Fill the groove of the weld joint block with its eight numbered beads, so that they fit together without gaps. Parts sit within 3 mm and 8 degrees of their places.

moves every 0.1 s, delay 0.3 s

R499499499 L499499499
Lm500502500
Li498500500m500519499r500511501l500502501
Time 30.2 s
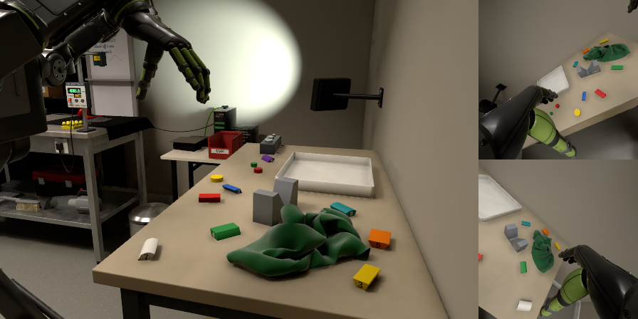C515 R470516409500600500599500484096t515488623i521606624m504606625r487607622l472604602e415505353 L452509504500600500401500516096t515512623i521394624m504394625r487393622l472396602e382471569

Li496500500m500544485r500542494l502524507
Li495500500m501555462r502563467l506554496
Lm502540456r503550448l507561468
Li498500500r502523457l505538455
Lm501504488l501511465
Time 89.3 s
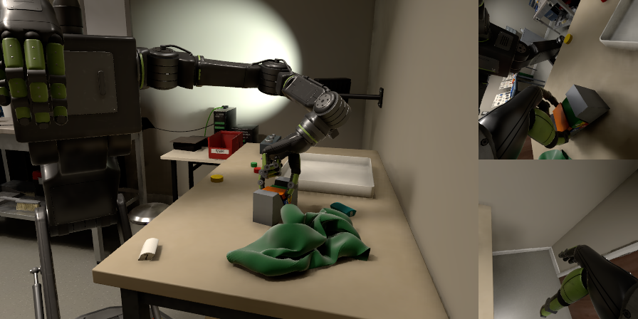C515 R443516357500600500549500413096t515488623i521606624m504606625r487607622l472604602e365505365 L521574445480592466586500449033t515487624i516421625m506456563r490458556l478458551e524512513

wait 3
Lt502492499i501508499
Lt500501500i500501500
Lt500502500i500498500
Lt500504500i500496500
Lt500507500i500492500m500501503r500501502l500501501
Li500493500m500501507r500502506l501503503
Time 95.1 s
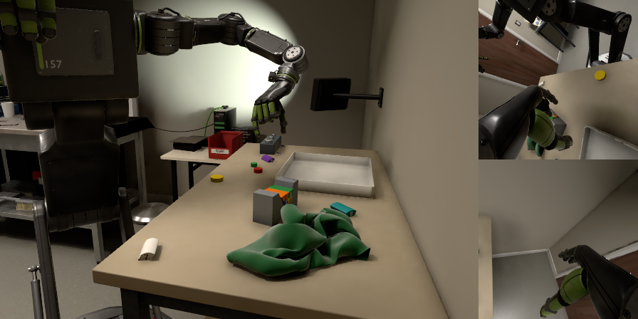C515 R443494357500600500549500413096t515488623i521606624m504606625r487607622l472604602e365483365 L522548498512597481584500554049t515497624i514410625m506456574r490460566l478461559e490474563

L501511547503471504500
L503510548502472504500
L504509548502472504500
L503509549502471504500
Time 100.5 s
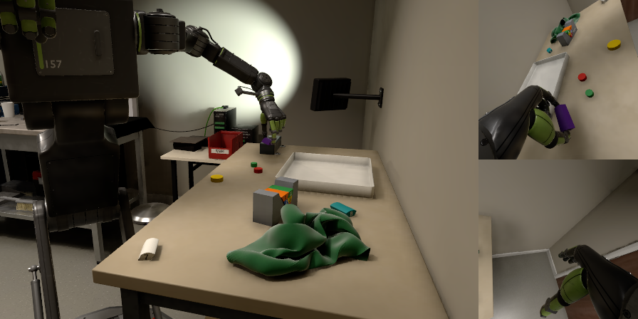C515 R443493358500600500549500413096t515488623i521606624m504606625r487607622l472604602e365483365 L527566566500600501464500593033t515487624i515421625m506456567r490460560l479461554e458483576

L496494447500530500500
L495498446499531500500
L494500447499530501500m500499499r500499499l500499499
L494500448500530500500
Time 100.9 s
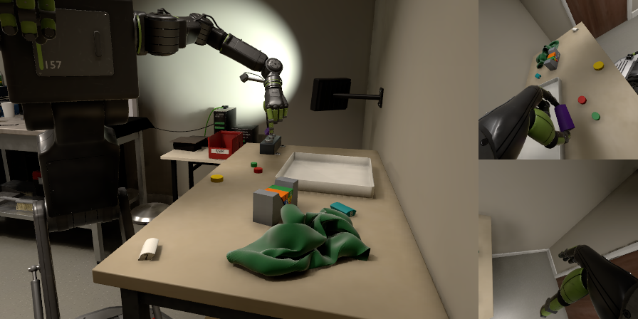C515 R443494357500600500549500413096t515488623i521606624m504606625r487607622l472604602e365483365 L526555546501600500501500600033t515487624i515421625m506456564r490459557l479460552e463473574

L494500449500530500500
L494499448500531500500r499498499
L495499448500531500500
L495500448500530500500
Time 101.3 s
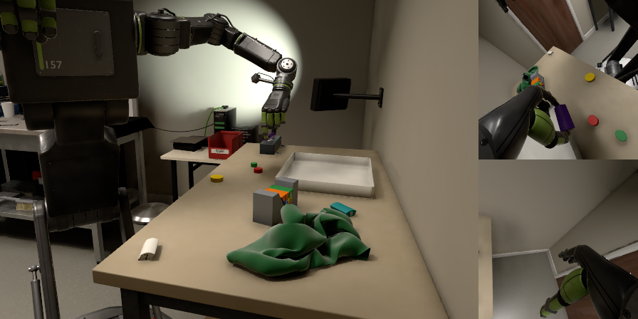C515 R443493357500600500549500413096t515488623i521606624m504606625r487607622l472604602e365483365 L524556523501600500546500589034t515487624i515421625m506455563r490458556l478459551e476473570

L494501447499530500500
L494500446499530500500
L496498446500530500500
L496496447500530500500
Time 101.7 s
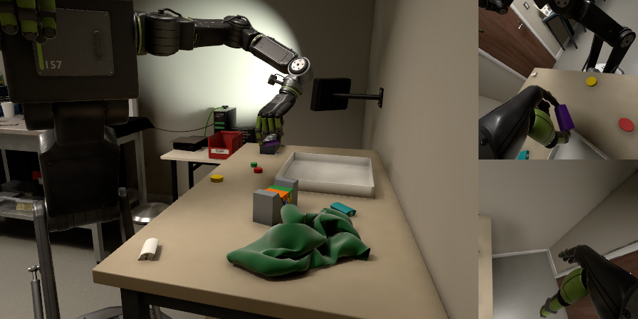C515 R443494357500600500549500413096t515488623i521606624m504606625r487607622l472604602e365483365 L522556500500600500581500558034t515487624i515421625m506455563r490457556l478458551e495476560

L495495446500530500500
L495496447500530499500
L495497448500530499500
L495500448500530500500
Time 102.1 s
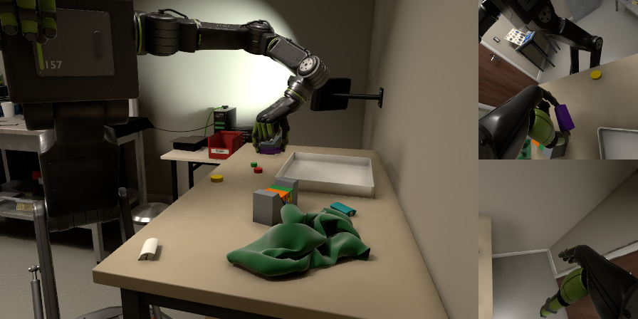C515 R443494357500600500549500413096t515488623i521606624m504606625r487607622l472604602e365483365 L520556476500600500599500515034t515487624i515421625m506455563r490457556l478458551e513482541

L496504448500530500500
L497509456500526500500e507509437
L498515470500517499500
L499515485499509499500
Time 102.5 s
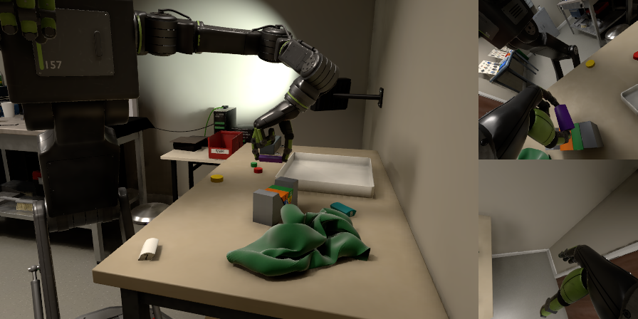C515 R443494357500600500549500413096t515488623i521606624m504606625r487607622l472604602e365483365 L519556452500600500595500469034t515487624i515421625m506455563r490457556l478458551e524489514

L499511496
L499506500
L499502501
hold
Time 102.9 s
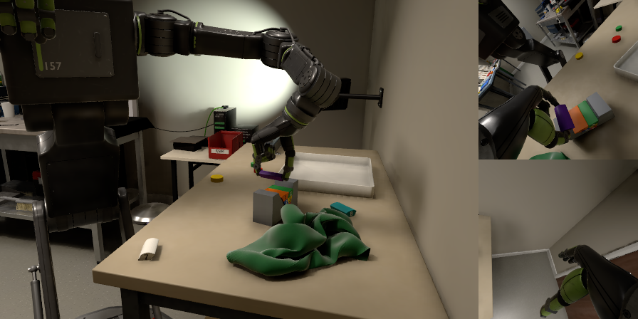C515 R443494357500600500549500413096t515488623i521606624m504606625r487607622l472604602e365483365 L518562441500600500586500448034t515487624i515421625m506455563r490457556l478458551e525493494

hold
hold
hold
hold
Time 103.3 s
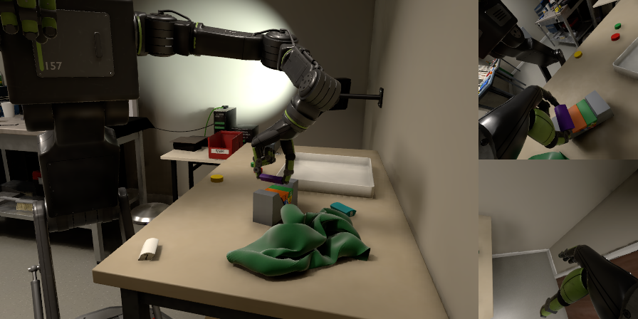C515 R443494357500600500550500413096t515488623i521606624m504606625r487607622l472604602e365483365 L519564441500600500586500448034t515487624i515421625m506455563r490457556l478458551e525493494

hold
Lt502484498
hold
L498498501
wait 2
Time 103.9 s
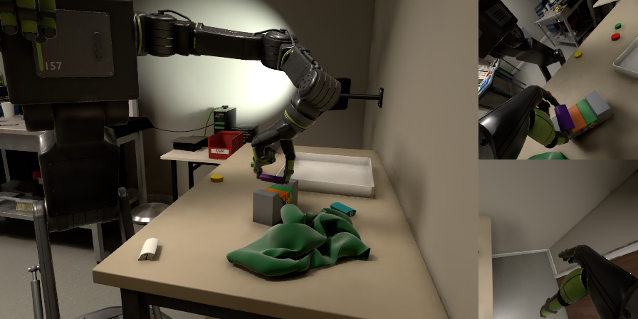C515 R443494357500600500549500413096t515488623i521606624m504606625r487607622l472604602e365483365 L519564441500600499586500448033t516487624i515421625m506455563r490457556l478458551e525493494

hold
L499509499501501500500
L499518497501502499500
L498516498
L497509500
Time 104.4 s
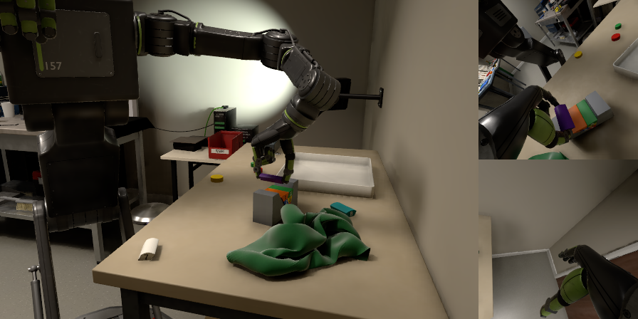C515 R443494357500600500549500413096t515488623i521606624m504606625r487607622l472604602e365483365 L518563441500600499586500448033t516487624i515421625m506455563r490457556l478458551e525493494

L498504500
L498502500
hold
hold
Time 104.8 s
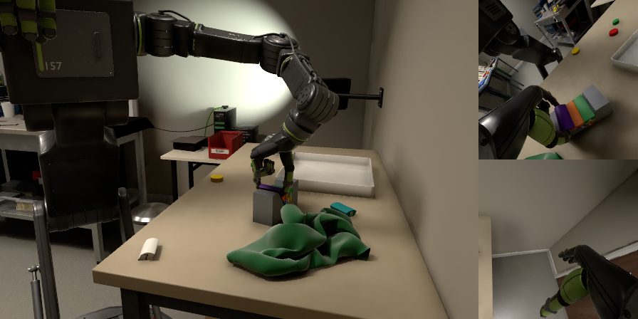C515 R443494357500600500549500413096t515488623i521606624m504606625r487607622l472604602e365483365 L518570440501600501585500447033t516487624i515421625m506455563r490457556l478458551e525496491

hold
hold
hold
L498498500
L498497499
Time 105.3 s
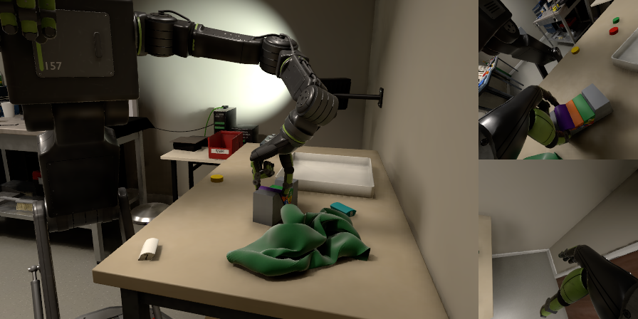C515 R443494357500600500549500413096t515488623i521606624m504606625r487607622l472604602e365483365 L518571440501600500585500447033t516487624i515421625m506455563r490457556l478458551e525497491

L498498499
L498500500t500488499i500511499
L498501500t500496500i500504500
Lt500501500i500499500
Lt500503500i500497500
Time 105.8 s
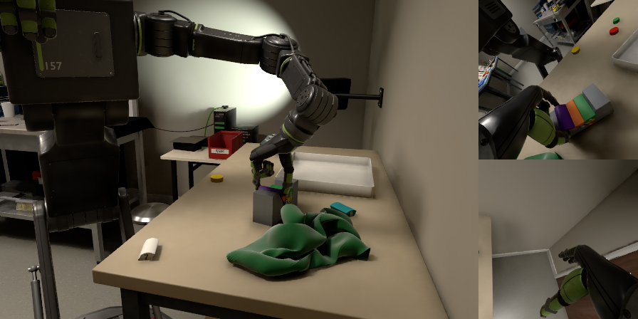C515 R443494357500600500549500413096t515488623i521606624m504606625r487607622l472604602e365483365 L518571440501600500585500447033t516487624i515421625m506455563r490457556l478458551e525496491

Lt499505500i500495500
Lt499508500i500491500m500501505r500502504l500501504
Lt499505500i500494500m500502507r500501504l500501503
Lm500502508r500502507l501502506
